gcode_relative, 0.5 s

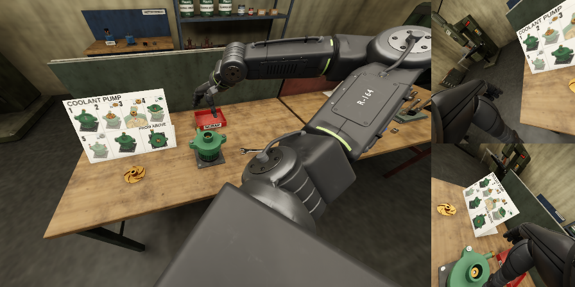R 380 -409 297, 3 0 -100, 100 -9 3, 81, tips 13 -10 103, 18 89 104, 3 90 105, -11 90 102, -24 88 86. L 558 102 306, 0 0 -100, -100 0 0, 81, tips 13 10 103, 18 -89 104, 3 -90 105, -11 -90 102, -24 -88 86. Base. Head -56 48. Camera 97 -67 598, 38 -56 -74, -83 -56 0

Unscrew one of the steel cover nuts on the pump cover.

T1 G91 G1 X-26.4 Y-61.0 Z-80.8 A0.1 B-1.6 C-4.1 S80.6
